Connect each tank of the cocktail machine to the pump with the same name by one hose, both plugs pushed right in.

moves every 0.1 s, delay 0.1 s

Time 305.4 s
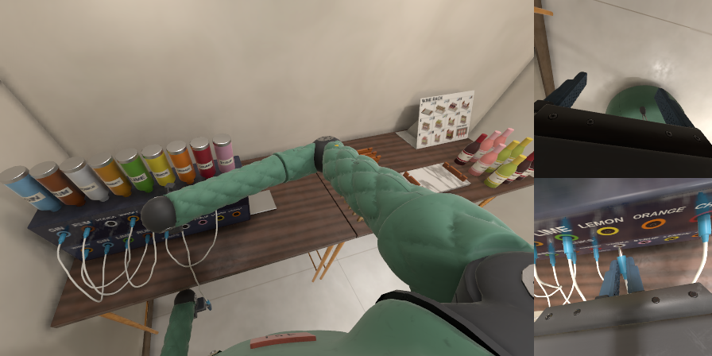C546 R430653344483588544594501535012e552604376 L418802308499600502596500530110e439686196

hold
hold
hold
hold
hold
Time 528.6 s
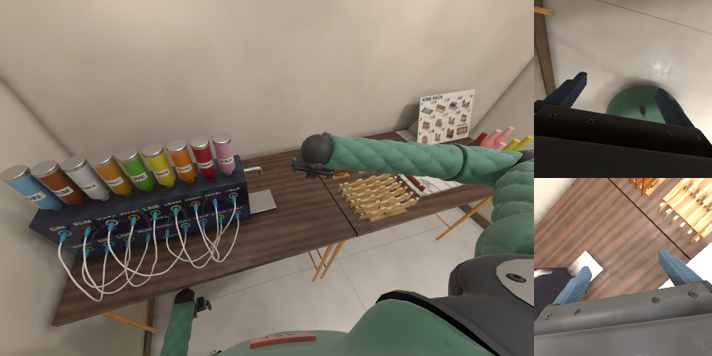C546 R542633381513587547596501471108e659586336 L417801308499600502596501530110e437686196

R518498507500502500500
R508498503
R502498501
hold
hold
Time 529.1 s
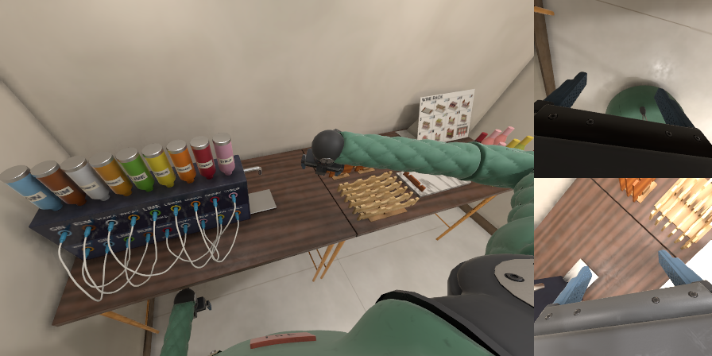C546 R551632385515588546595501468108e665582330 L416801308499600502596500530110e437686196

R499499498
hold
R498499498
R498499497
R498499498
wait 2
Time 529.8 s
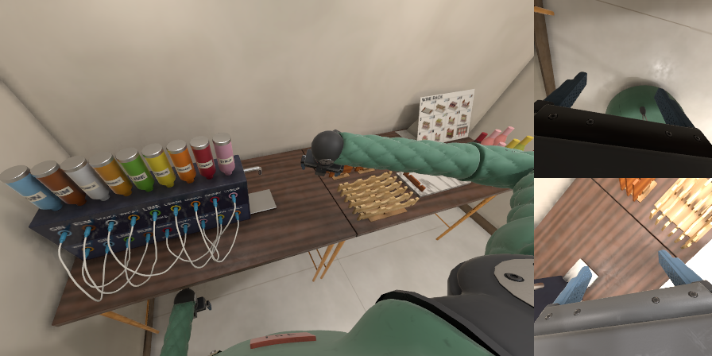C546 R551633384515588546595501468108e665582330 L417801308499600502596501530110e437686196

hold
hold
R499498498
hold
hold
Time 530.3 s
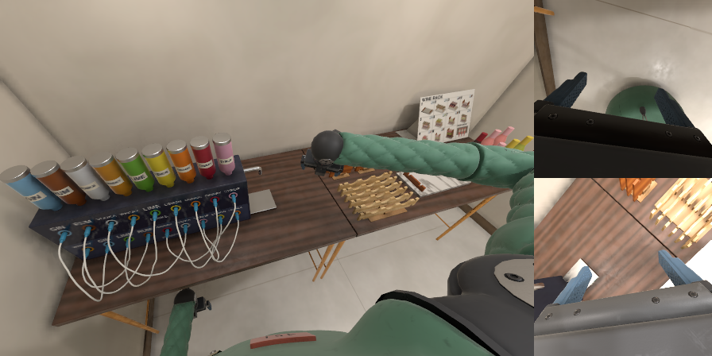C546 R551633384515588546595501468108e665582330 L416801308499600502596501530110e437686196

hold
hold
